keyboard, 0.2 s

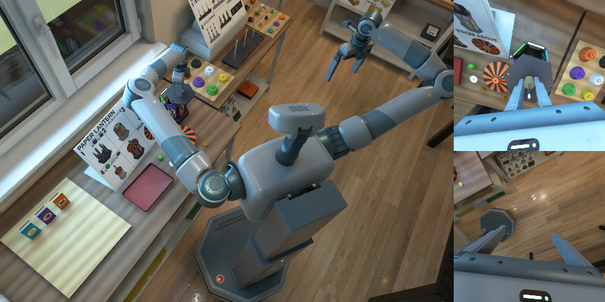R 584 1014 983, 0 100 0, 91 0 42, 128. L -109 1287 1059, -1 100 0, 11 0 99, 27. Base. Camera 1490, 8 87 49, 100 -9 0

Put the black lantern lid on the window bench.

L> d42 f6 s16 x27
